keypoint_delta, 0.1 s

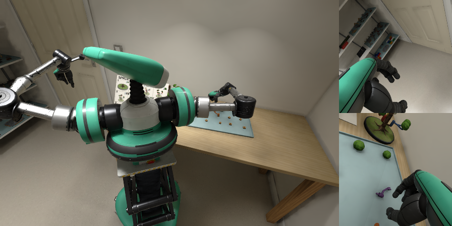R 356 732 1022, 3 100 5, -62 -2 78, 11, tips 15 28 124, 15 66 125, 7 43 74, -10 41 66, -21 39 59. L -600 504 879, 0 100 0, 75 0 -66, 45, tips 15 -16 124, 24 -76 125, 6 -77 125, -10 -40 66, -21 -39 59. Base. Camera 835, 2 63 77, 100 -3 0

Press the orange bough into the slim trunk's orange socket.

R549520478492500486502500503t500500500i500500500m500500500r500500500l500500499 L500500500503501498496501504t500500500i500500500r500500500l500500500
